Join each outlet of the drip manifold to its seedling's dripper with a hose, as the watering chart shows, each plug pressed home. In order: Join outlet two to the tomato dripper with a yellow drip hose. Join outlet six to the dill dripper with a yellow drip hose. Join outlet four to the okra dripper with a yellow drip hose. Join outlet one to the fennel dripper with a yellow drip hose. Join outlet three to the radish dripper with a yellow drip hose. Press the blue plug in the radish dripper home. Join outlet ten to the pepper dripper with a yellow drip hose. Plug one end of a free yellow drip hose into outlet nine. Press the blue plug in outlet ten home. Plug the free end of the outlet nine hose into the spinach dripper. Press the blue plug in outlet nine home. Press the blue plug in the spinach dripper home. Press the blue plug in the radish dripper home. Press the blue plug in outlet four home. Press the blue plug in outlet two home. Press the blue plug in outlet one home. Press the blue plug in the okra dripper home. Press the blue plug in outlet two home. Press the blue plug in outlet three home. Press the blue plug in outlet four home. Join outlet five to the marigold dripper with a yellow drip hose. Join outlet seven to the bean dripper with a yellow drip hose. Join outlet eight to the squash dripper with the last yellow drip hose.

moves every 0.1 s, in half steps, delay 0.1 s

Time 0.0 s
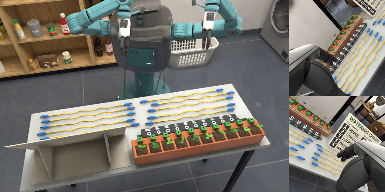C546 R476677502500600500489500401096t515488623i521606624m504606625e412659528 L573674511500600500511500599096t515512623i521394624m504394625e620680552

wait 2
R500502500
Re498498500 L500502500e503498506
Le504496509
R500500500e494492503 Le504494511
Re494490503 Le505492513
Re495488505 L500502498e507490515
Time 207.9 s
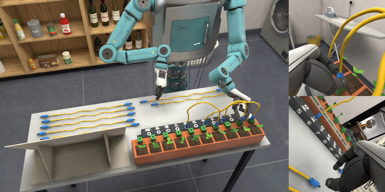C546 R513726464472594482502482402013t515527624i515566625m506544574e452689504 L607717419496568426400502507001t519466623i516444625m507455562e622696516

hold
hold
hold
L500518502504500499500
L498518500505500493500
L496516499508500488500
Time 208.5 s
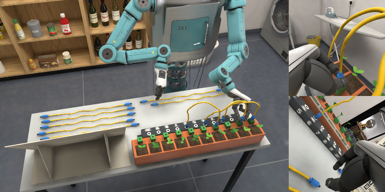C546 R513726464472594482502482402013t515527624i515566625m506544574e452689504 L606717419499568427400506507001t519466623i516444625m507455562e622696516

L496516499510500486500t498466483
L496516501510500486500
L498512500
L500512502
L500514502
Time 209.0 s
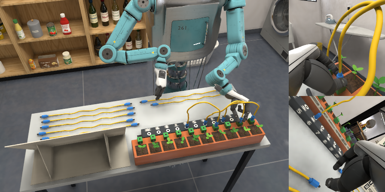C546 R513725464472594482502482402013t515527624i515566625m506544574e452689504 L606718419504571429401513508001t518466623i516444625m507455562e620695514

L500516502
hold
L500518502
Li507535479
hold
L500516502504500499500
Lt498467483
hold
L500510502
L500504502
L500498502
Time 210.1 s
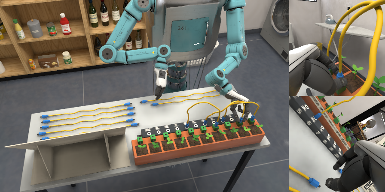C546 R513726464472594482502482402013t515527624i515566625m506544574e452689504 L606718419504571430401513508001t518466623i517444625m507455562e619695514

L500494502
L500492502
L500490502
L502492502
L502494502
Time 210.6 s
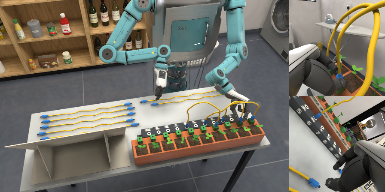C546 R513726464472594482502482402013t515527624i515566625m506544574e452689504 L605717419504572430401513508002t514466623i517444625m507455562e619695514

hold
hold
L500500502500500500500
hold
hold
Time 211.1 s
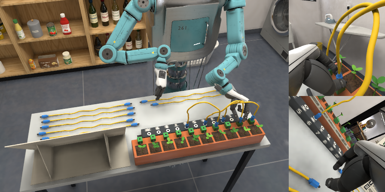C546 R513725464472594482502482402013t515527624i515566625m506544574e452689504 L605717419503572430401512508001t514466623i517444625m507455562e619695514

hold
L500500500500500500500
hold
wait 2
L500500500500500500500
hold
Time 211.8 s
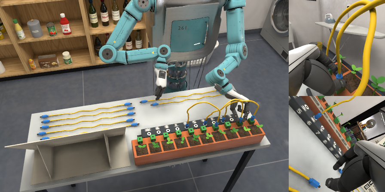C546 R513726464472594482502482402013t515527624i515566625m506544574e452689504 L605717418503572430401512508001t514466623i517444625m507455562e619695514

hold
hold
hold
Lt501482494i503519492
Lt501500500i500501500
Lt500501500i499499500
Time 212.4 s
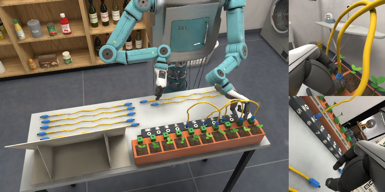C546 R513726464472594482502482402013t515527624i515566625m506544574e452689504 L605717418503572430401512508002t514466623i519443625m507455562e619695514

Lt500502500i498499500
Lt500502499i499499499
Lt500502499i500498499
Lt500508500i499491499m500501504
Lt500506501i498490500
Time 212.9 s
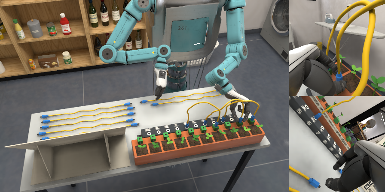C546 R513726464472594482502482402013t515527624i515566625m506544574e452689504 L605717418503572430401512508007t514469622i517440625m507455562e619695514

Lt501504502i498493501m500502508
Lm500501507
Lt501500501m500500506
Li500501500
Lm500500502
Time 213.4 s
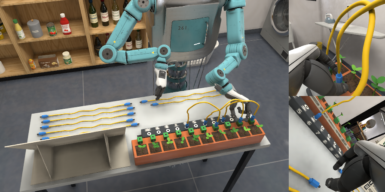C546 R513726464472594482502482402013t515527624i515566625m506544574e452689504 L605717418503572430401512508016t515475625i515431626m507457573e619695514

Lm499500502
L501496506
L501490518500498498500
L502486530
L499488539
L497490549
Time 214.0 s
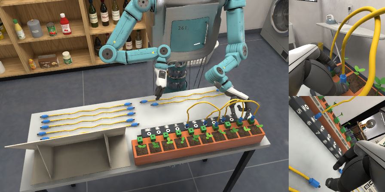C546 R513726464472594482502482402013t515527624i515566625m506544574e452689504 L605715423504571430401513507015t515475625i515431626m506457574e621697517

L495492558
L502496565504502497500e527518536
L512498573507506493500e540516539
L522502571514512489500e549512542
L530504562520516486500e552504537
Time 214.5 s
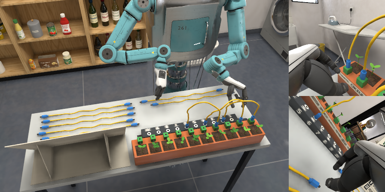C546 R513726464472594482502482402013t515527624i515566625m506544574e452689504 L607713440504573432402516511015t515475625i515431626m506457574e630702527

L530506549523518481500e552498527
L526508542523520481500
L517508537525520481500
L511508537525520481500
L507510537523520481500
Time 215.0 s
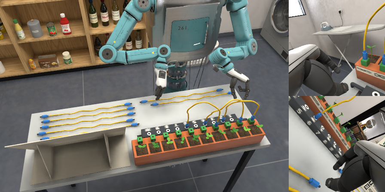C546 R513726464472594482502482402013t515527624i515566625m506544574e452689504 L613716455507586450411528535015t515475625i515431626m506457574e641700533

L505510538523520481500
L503512538525520481500
L503512536525520481500
L500512535523520481500
L502510534523520481500e520488500
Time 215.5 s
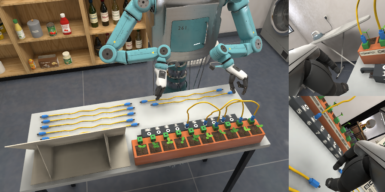C546 R513726464472594482502482402013t515527624i515566625m506544574e452689504 L615719465516593467425533558015t515475625i515431626m506457574e648699536

L500512533525520483500e520486498
L500514531525520483500
L500514531523520481500
L500514531523520481500
L497514527525520481500e498506509
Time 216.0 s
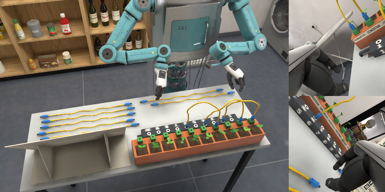C546 R513726464472594482502482402013t515527624i515566625m506544574e452689504 L615722474526595482442530575015t515475625i515431626m506457574e652696536

L497514525525520481500e489516516
L497516525523520483500e489516518
L498516521523520483500e490510514
L497516519523520481500e490508510
L495518517521518482500e489508508
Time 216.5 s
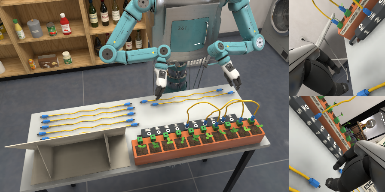C546 R513725464472594482502482402013t515527624i515566625m506544574e452689504 L615726481540591497462520590015t515475625i515431626m506457574e649699540

L495518515519516484500e491508504
L498514511518516486500e494504501
L500512508516514489500e496502501
L499512506514512489500e496502499
L497510505511510492500e494502499
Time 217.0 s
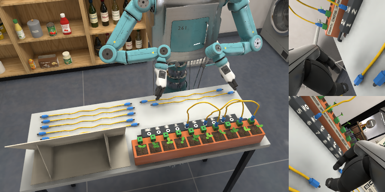C546 R513726464472594482502482402013t515527624i515566625m506544574e452689504 L615730485554584505479507598015t515475625i515431626m506457574e648700540

L498508502509508492500e493504503
L498506502e493504505
L500502502e496502503
L500500500502500500500
hold
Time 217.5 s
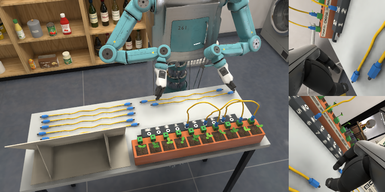C546 R513726464472594482502482402013t515527624i515566625m506544574e452689504 L615731485557582507483504598015t515475625i515431626m506457574e646701541

hold
R500500500503496506500 L500502500
R500502500505494513500 L498506500e492508512
R502506500505492517500 L498508500e489512518
R502508502506490519500 L498510500e489510516
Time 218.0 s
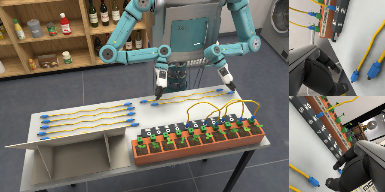C546 R512726464467593483506484401013t515527624i515566625m506544574e454689502 L615732485557582507483503598015t515475625i515431626m506457574e645702543

R502512502508490521500 L498512500e490510514
R502518500508490523500 L498514500e488510514
R500526502506490523500 L498518500e489510516
R500530502506490521500 L498520500e489508516
R500532502505492515500 L498520500
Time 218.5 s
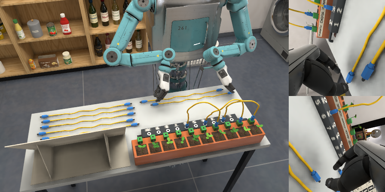C546 R512731464449585486519494402013t515527624i515566625m506544574e459691499 L614737485557582507483503598015t515475625i515431626m506457574e642705547

R502534502504494511500 L498518498
R500532500 L500516500
R500528500 L500512502
R500524500500500500500 L500510502
R500518500 L500506500
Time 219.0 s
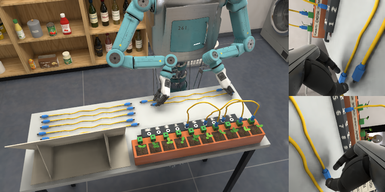C546 R512739464444582486521497402013t515527624i515566625m506544574e461693500 L614740485557582507483503598015t515475625i515431626m506457574e642705548

R500514500 L500504500
R498510502 L500502500
L500502500
R498502500
hold
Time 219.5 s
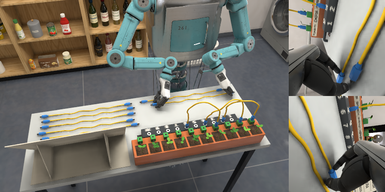C546 R512741465444582486521498402012t514528624i515566625m506544574e461693501 L614741485557582507483503598015t514475624i515431626m506457574e642705548

Rt501499500 Lt501500500
Rt501502500i500498500 Lt501497500i500504500
Rt501504500i500496500 Lt501494500i500506500
Li500506500
Rt501504500i500496500 Lt501495500i501507500
Rt501504500i500496500 Lt501495500i501507500
Rt501504500i500496500 Lt501495500i501507500
